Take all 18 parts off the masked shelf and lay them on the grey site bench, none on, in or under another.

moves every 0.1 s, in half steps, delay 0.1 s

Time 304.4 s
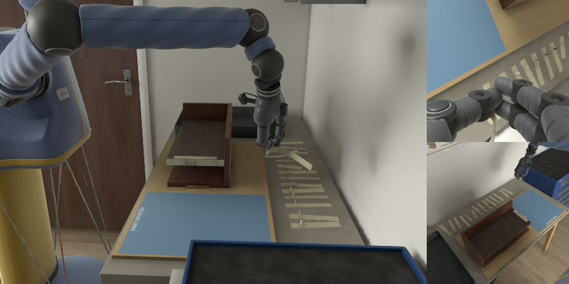C520 R543604507512590541553459574000t500494675i515504677m485505678e420518464

R579556460511522502500
R576564466510520500500
R571570470509518499500
R563574475506512498500
R553574482503506498500
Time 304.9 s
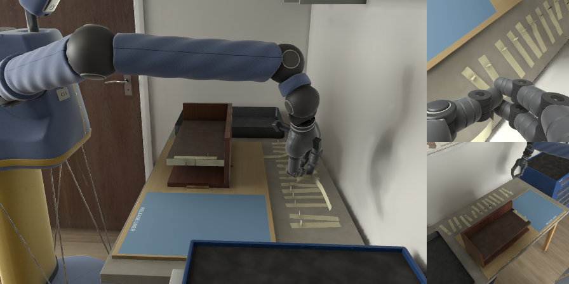C520 R565620495518586548567454558000t500494675i515504677m485505678e435533472

R538574491500504500500
R520570498
R500566503e510544498
R481562504
R468556503
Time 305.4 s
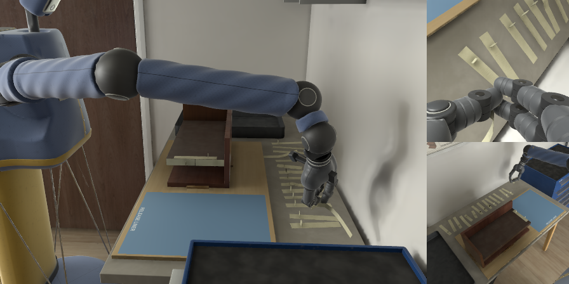C520 R572641491519585548569453555000t500494675i515504677m485505678e443547476

R465554505t500505497i500496498m500497498
R465550505t500505498i500496499m500497499
R470542506t500502499i500498500m500499500
R477532506
R481524504i500498499
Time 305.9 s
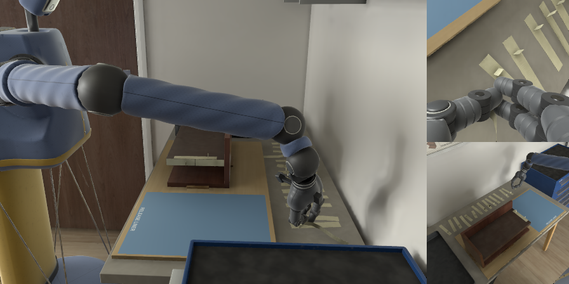C520 R565654492519585548569453555000t500494675i515505678m485505678e437552469

R485514503502500499500
R491506501
hold
hold
hold
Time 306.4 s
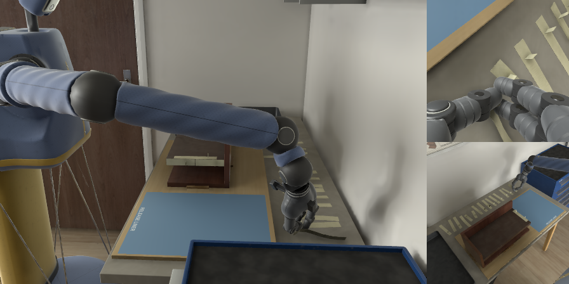C520 R562658492520585549569452555000t500494675i515505678m485505679e435555466

Rt500501500i500499500m500499500
R497496502t500499500i500499500m500499500
Rt500498500i500502500m500502500
Rt500497500i500503500m500503500
Rt500496500i500505500m500505500
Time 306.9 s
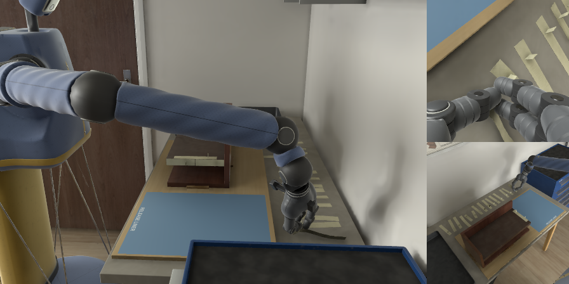C520 R562658492520585549569452555000t500492676i515505678m485506679e435555465

Rt500492500i500509500m500510499
Rt500484500i500517500m500517499
Rt500487501m500514500
Rt500491501m500509500
hold
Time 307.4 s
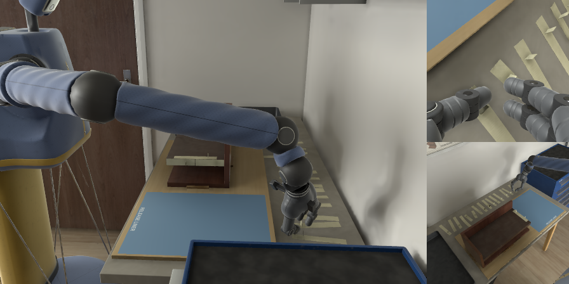C520 R562658492520585549569452555020t500478676i515519678m485521678e435555465

Rt500498500
hold
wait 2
R497492502
R494488502
R488480501
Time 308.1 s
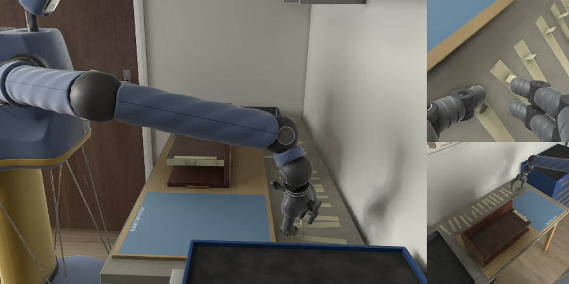C520 R562658492520585549569452555027t500474676i515524678m485524678e434555465

R483470500497498500500
R472456502495492496500
R463444506491486494500e479460488
R453436513487478492500e474446487
R445426526483470490500e470436489
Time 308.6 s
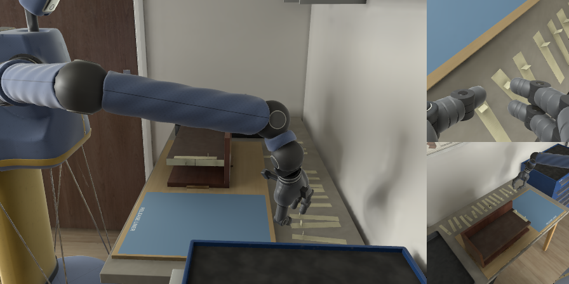C520 R556648493519587546563453562027t500474676i515524678m485524678e428548461

R438424536479464490500
R434426549478460489500
R432432557476456490500
R431438562477456492500e484458501
R432442570478456493500e492466506
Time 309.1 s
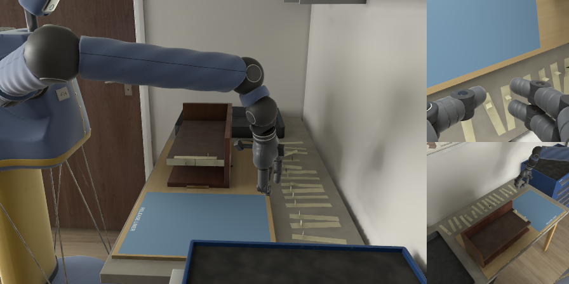C520 R537628506515593533527464589027t500474676i515524678m485524678e416528456

R432450574479454495500e499458516
R432452581478452496500
R433456586479452498500
R432460589480452499500
R435466589480454499500e516446540
